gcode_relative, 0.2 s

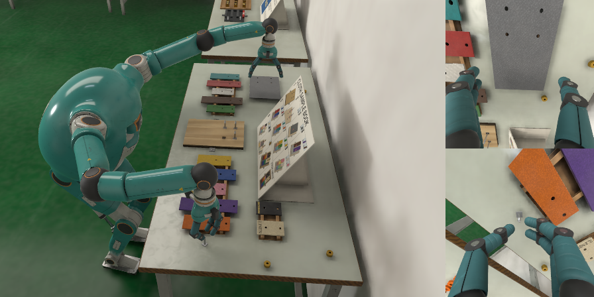R 562 -474 913, 0 0 -100, 53 85 0, 16, tips 0 -17 145, 12 16 146, -12 16 146. L 639 464 951, 0 0 -100, 99 12 0, 126, tips 0 76 146, 12 -74 147, -12 -74 147. Base. Camera 733 -1143 1813, -14 76 -64, 98 19 1

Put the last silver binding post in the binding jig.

T1 G91 G1 X0.0 Y0.2 Z-7.6 A0.0 B0.0 C0.0 S13.2
T1 M100 (index) 0.0 -1.8 0.0
T1 M100 (middle) 0.0 -1.3 0.7
